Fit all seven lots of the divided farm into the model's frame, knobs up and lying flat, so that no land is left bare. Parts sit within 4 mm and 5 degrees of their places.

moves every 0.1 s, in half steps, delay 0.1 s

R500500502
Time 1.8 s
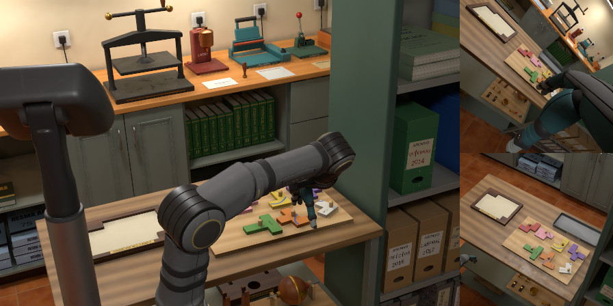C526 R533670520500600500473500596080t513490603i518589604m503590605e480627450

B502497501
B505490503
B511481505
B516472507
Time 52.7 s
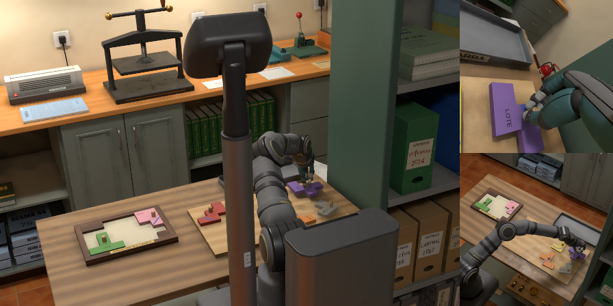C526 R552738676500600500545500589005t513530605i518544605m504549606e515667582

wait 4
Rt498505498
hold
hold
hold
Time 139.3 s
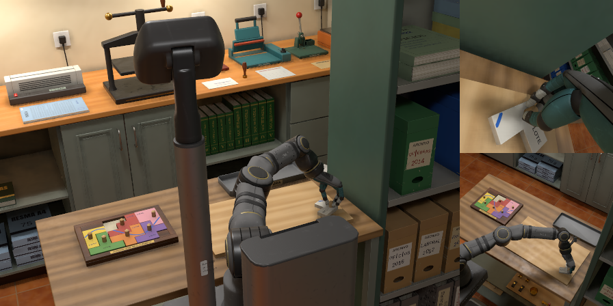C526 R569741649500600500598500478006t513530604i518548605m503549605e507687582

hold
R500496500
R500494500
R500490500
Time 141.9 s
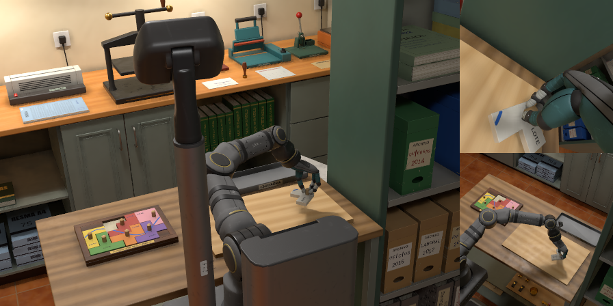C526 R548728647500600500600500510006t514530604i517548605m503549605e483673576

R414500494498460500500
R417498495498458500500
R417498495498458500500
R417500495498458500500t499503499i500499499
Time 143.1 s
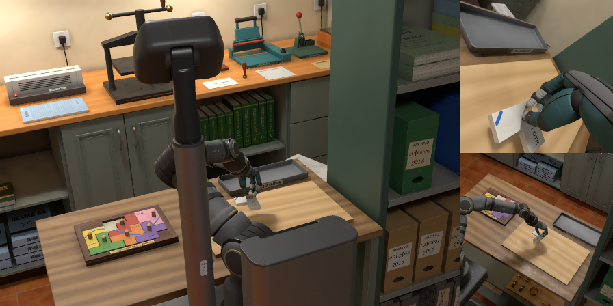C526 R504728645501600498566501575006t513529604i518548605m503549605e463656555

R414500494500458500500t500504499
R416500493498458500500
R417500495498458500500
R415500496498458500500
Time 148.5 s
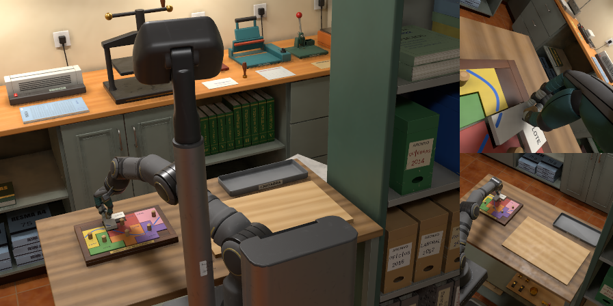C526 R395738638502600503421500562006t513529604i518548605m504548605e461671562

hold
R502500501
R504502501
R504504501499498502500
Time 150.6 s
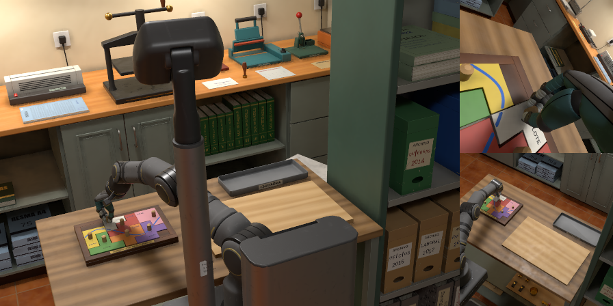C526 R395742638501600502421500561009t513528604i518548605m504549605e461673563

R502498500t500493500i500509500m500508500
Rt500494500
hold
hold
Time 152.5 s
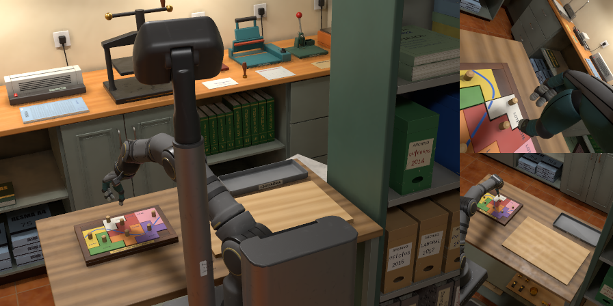C526 R406723633501600503421499561034t513516604i518563605m503563605e469652556

R575470468498500500500t500498500i500502500m500502500
R575470468t500493500i500507500m500507500e545448465
R575470470t500498500i500501500m500502500e543452463
R575470468496500501500t500493500i500506500m500506500
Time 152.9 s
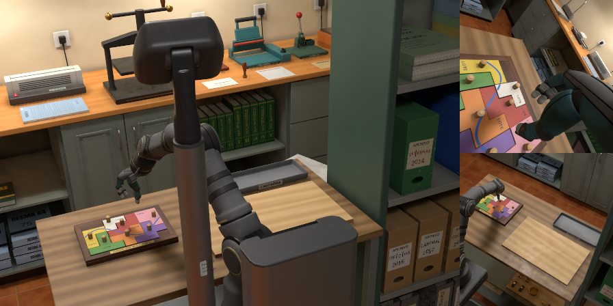C526 R418718627500600502421499561045t513510604i518569605m503569605e478642550

R575470468t500498500i500501500m500501500
R575470468t500493500i500507500m500506500
R571470469t500498500i499502500m500501500
R561474473t500493500i499507500m500507500
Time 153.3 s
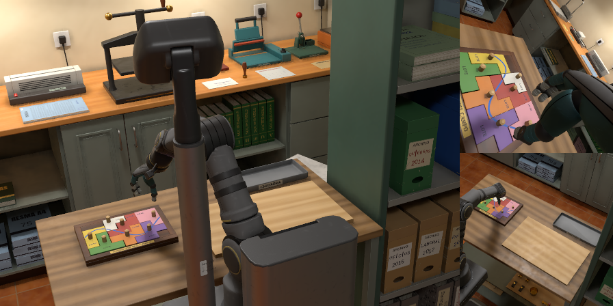C526 R431713621499600501421499561055t513505604i518573605m503573605e486634544

R549478480t500490500i500510500m500510500
R530488489t500487499i500513499m500514500
hold
hold
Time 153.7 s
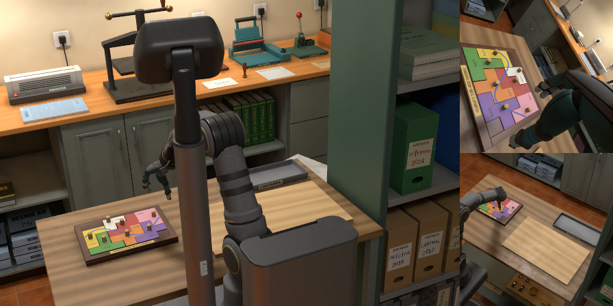C526 R440709617499600501421499561077t512495604i518585605m503584605e491630538

hold
hold
hold
hold
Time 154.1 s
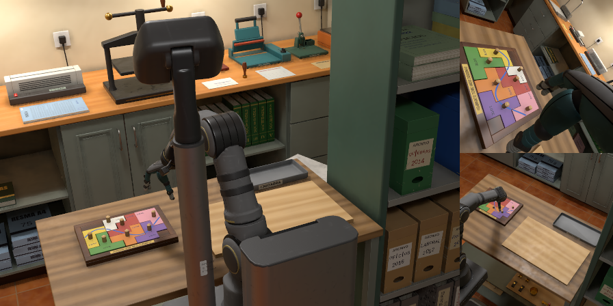C526 R440709617500600501421499561080t512490603i518589604m503589605e491630538

hold
hold
hold
hold
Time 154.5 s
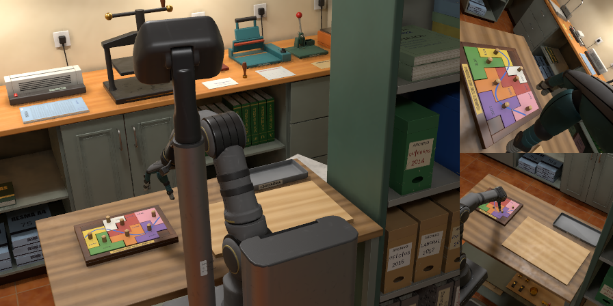C526 R440709617500600501421499561080t512490603i518589604m503589605e491630538

done
